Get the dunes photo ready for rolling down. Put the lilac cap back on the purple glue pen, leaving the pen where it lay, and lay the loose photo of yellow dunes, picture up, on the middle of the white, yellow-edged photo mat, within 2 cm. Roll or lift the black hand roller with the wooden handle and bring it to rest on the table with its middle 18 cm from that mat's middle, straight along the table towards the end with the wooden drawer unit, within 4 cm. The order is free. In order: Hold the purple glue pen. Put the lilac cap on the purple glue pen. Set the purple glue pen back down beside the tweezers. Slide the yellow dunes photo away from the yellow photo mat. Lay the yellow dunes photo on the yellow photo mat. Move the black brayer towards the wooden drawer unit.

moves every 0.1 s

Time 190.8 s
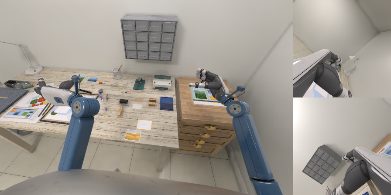C544 R578606405415501552552497585136t521485675i530648677m506649678r482650673l460647646e620654247 L388589380465507593594504535136t521515675i530352677m506351678r482350673l460353646e408665259

R500499499 L500499499
Li499500500m500502500
Li497500500m500527498r500515502l500503502
Li494500500m501562479r501559491l502532509
Li493500499m502575446r502583458l509576494
Lm502552440r503567425l510584453
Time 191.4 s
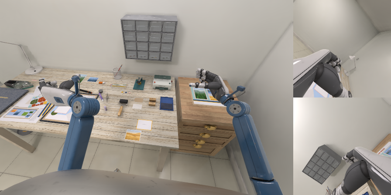C544 R578606405415501552552497585136t521485675i530648677m506649678r482650673l460647646e620654247 L388589380465507593594504535109t521516675i524353677m507418651r483415658l464396654e408665259

L499499499m502520460r501527439l505548435
Lr501505473l502511452
Lm501501491r501500497l500500484
Lr501500497l501500497
Ri499500500m500497500 Lr500499495l501500497
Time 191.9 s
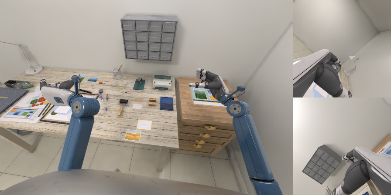C544 R578606405415501552552497585136t521485675i530648677m506649678r482650673l460647646e620654247 L388589380465507593594504535097t521516675i522357678m509438607r486443599l470446589e408665259

Ri497500500m500473498r500485502l500497502 Lr500500497l501499496
Ri494500500m501438479r501441491l502469509 Lr500500498
Ri493500499m502425446r502417458l509424494
R499498499m503448440r503433425l510416454 Lr500500499
Rm502480460r502472437l506449436
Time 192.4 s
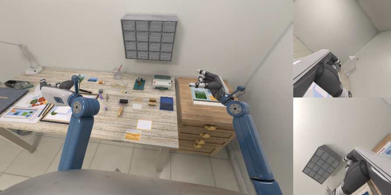C544 R578606405415501552552498585100t521484675i522644678m508566626r484561627l468567635e620654247 L388589380465507593594504535097t521516675i522357678m509438606r486443594l470445585e408665259

Rr501496469l501488453
Rm500499491r501500493l500502480
Ri500501500r500500497l501501493 Li500499500
R498500499500500499500t500503501i500498500r500500498l501501496 L500499500500500501500t500497501i500502500
R495500498501500497500t500507501i500494500 L501498503501501503500t500493501i500506500
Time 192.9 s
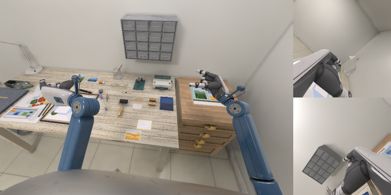C544 R578605405415501552552497585097t521484675i522644678m509562606r486557594l470555586e620654248 L388589380465507593594504535097t521516675i522356678m509438606r486443594l470445585e408665259

R490502498501500495500t500510501i500492500 L501497507501503506500t500490501i500508500
R485503497501500493500t500510501i500491500 L502495512501504509500t500490501i500509500
R479505497502500490500t500510500i500491500 L502494517502505513500t500490500i500509500
R473507496502501486500t500510500i500490500 L504494521502507516500t500490500i500510500
R468509496503501484500t500510500i500490500 L505494526502509520500t500490500i500510500
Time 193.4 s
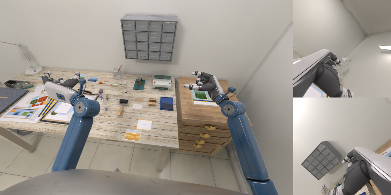C544 R569609404416514553551487585071t522502677i522627678m509562606r486557594l470556585e616656248 L390586388471499596593522528071t522498677i522373678m509438606r486443594l470445585e397661257

R464510496503500482500t499510500i499490500 L506493529502510522500t499490500i499510500
R461511495503500481500t499511500i499490500 L508495531502511524500t500489500i500510500
R461511495503500480500t500510500i500489500 L510497531501512524500t500490500i500511494
R460511495503500480500t500510500i500489500 L511500530499512524500t500491499i500511488e451470504
R460511495503500480500t500510500i500489500 L512502530498512524500t500491494i501509483
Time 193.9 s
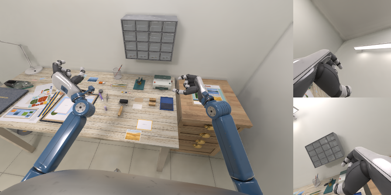C544 R550617402426539555543465583047t521518677i521610678m509562606r486557594l470556585e607660251 L396584405492490599580559513046t521482677i522392671m509438606r486443594l470445585e375650258

R460512494504500481500t500510500i500489500 L513505530498513525500t500490486i502508485
R461512495504500481500t500510500i500494500 L513508529497513525500t501492483i502508491
R460512495503501481500t500504500i500499500 L512511527496513524500t500497491i501509497
R460512495503501480500t501509498i501488498m500500498r500501498l500500499 L511513526495513523500t501497492i500503500
R460513494503500480500t501501500i500498500m500501500r500501500l501500500 L511516525494513523500t501494495i500504500
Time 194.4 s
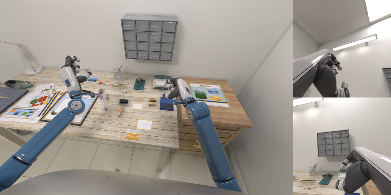C544 R530625400445559559529447580028t521531676i522599678m509561605r486557593l470556584e592664253 L403590421516497599548587495027t522470659i524405657m509438606r486443594l470445585e356632263

R461512494503500480500t500503500r500500501e490499513 L510517524493513523500t501491496
R460513495503500481500t500510498i500493498m500500499r500500499l500500499e496497516 L508520521492513522500t500501501i500501499
R461514495503500481500t499502500i499501500m500500501r500500501l500500501e499495519 L507522519491513522500t500497499i501506497m500500498r500500497l500500498
R460514494503500481500t500498501m500500501r500500501l500500501e503492524 L505525517490513521500t501498499i500501500m499500500r500500499l500499500
R460513494503499481500r500500501e503491528 L502526516490513520500l500500501
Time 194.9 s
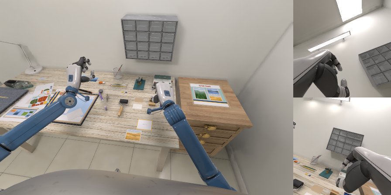C544 R512633399467571563510437577020t521537676i522596678m509562605r486557594l470556585e589663261 L408601432532518593512597478019t523464655i525409655m509438604r486443593l470445584e342612271

R460514494503498481500e501490530 L500527514490513519500t501496500m500500501r500500501
R460514494502497482500e501488532 L498528512489513519500t501493498i501506498m500500498r500500499l500500499e485456522
R464512494502495484500e498489528 L495526508489512517500t500499500i500499500m500499500r500500501l501500500e489461520
R469510494501494487500e494493521 L494523504489510514500t499500500i500498500m500500501e492466518
R472509494501494488500e492495517 L495520502490509512500t499501501i499497501r500500501e495469518
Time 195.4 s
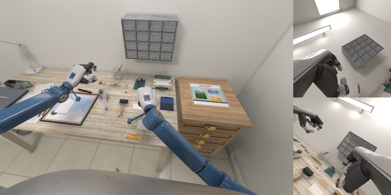C544 R493640396489574566485433573025t521534677i521599678m509562606r486557594l470556585e587658273 L408618438541545579475589463014t524459654i525409656m509438604r486443594l470445584e336592280

R473508494501493489500e493494516 L495519501490509511500e497471519
R473508494501492490500e494493516 L494520500490509511500t501500500e499474519
R473508494500492490500e495492518 L492520499490509511500e501478519
R471508493500491490500 L491520498489510510500e503481519
R470509493500490489500 L490521497488511510500e505484520
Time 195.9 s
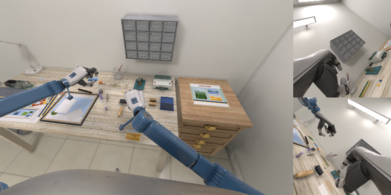C544 R478645394497575566463437569025t521534677i521599678m509562606r486557594l470556585e584655281 L405631439542565564452575455015t525459655i524407656m509439606r486443594l470445585e335580288

R467509493500489488500 L488523494486512510500e507488521
R464510493500488487500 L486524492485512511500e509490525
R462510492501488487500 L487525492485512511500
R463511491500488487500 L490524493485511511500
R462511491500488487500 L495524495485509512500
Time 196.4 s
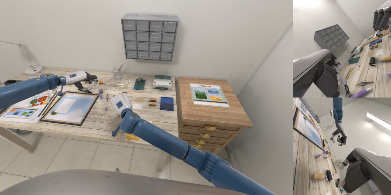C544 R458652390502574567434451557025t521534677i521599678m509562606r486557594l470556585e577649293 L397647434538586534429551452015t525459655i524407656m509439606r486443594l470445585e339575299

R463511492500488486500 L501524498486506513500
R462511491500487486500e480480528 L507525502487504514500
R462511492500487487500e479478528 L512526505488503515500
R465512494500487487500e479477528 L516525507490502515500
R468513497499486486500e481471532 L518524508491501515500
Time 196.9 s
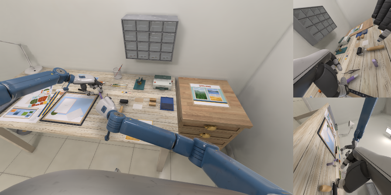C544 R438659387507572569413471540025t521534677i521599678m509562606r486557594l470556585e566639306 L399663434518598510416521449015t525459655i524407656m509439606r486443594l470445585e349572314

R474514499499485485500e486461538 L516519507493500514500
R479514502499486486500e489454540 L515514506495500511500
R486513504498487488500e491459534 L511510504497500508500
R491510505497489490500e492469524 L508507502498500506500
R496508505497491493500e494479515 L504503500
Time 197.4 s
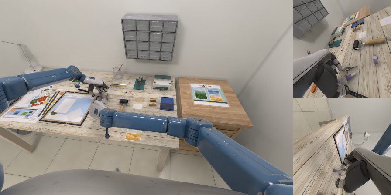C545 R428667388510570571402495518025t521534677i521599678m509562606r486557594l470556585e560621322 L404672437501600499415501448015t525459655i524407656m509439606r486443594l470445585e357570324

R498504504498493496500e496485510
R501503502498496498500
hold
R501499499
hold
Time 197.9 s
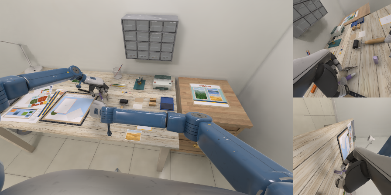C545 R427669390509571570401500512025t521534677i521599678m509562606r486557594l470556585e560617325 L404672437500600500415500448015t525459655i524407656m509439606r486443594l470445585e358570325

hold
hold
L502498499
R501498498 L502497498
L502497497
hold
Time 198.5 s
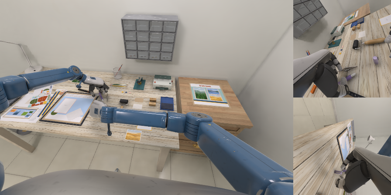C545 R427669389508571570401500512025t521534677i521599678m509562606r486557594l470556585e560617325 L405672437500600500415500448015t525459655i524407656m509439606r486443594l470445585e357570324

hold
hold
R498499501t500505500i500496500 L499502501
R496500504t500506499i500496499l501500499 L497506503t500496499i501503499m500500499r500500499l500500499
R492501508t501517496i502485496m500500497r500500497l501500497 L494512505t500499500i500501500m500499500l499500500
R488502512t500501500i500498500m499500500r500500499l500500499 L492517507t500498499i500502499l500500499
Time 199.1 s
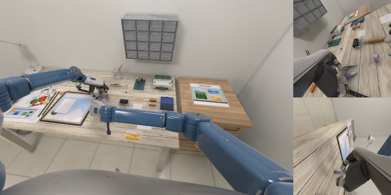C545 R425669392509571570401500512014t522542676i522592677m509562605r486557593l470556584e557616325 L403675438500600500415500448012t525457654i525409656m509438605r486443593l470445584e359572326

R487502513t500506499i500494499m500500499r500500499l500500499 L494518505t500494498i501507498m500500496r500499497l501499497
R490503514t499493502i499506502m500500502r500500502l500500501 L497516503t500501500i500501500m500501500r500500501l501500500
R495503512i499503501 L499512500t500497499i500504499m500500499r500500499l500500499
R499504511r500500501 L501508499t499503501i499497501m500500503r500500502l500500502
R502504510 L501504498t500502501l500500501
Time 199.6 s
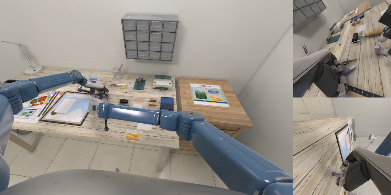C545 R421672399509571570401501512017t521539677i522594678m509562606r486557594l470556584e551615325 L401683440501600499415500448008t525455653i525412655m509439604r486443592l470444583e364578328

R502504509 L501502499
R502502506 Li500499501
R501501504
hold
hold
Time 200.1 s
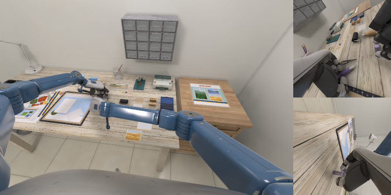C545 R421674402509571570401500512018t521539677i522594678m509562606r486557594l470556584e550615325 L401684441501600500415500448012t525457654i525410656m509439606r486443594l470444584e364578328

Li499499501
hold
R501499499t501503500i500498500 Lt500498500i500500501
Rt500507500i500495500 Lt500495500i501504501
R501500499 L500499498
Rt500505500i500495500 Lt500496500i500505500
Rt500505500i500495500 Li500505500
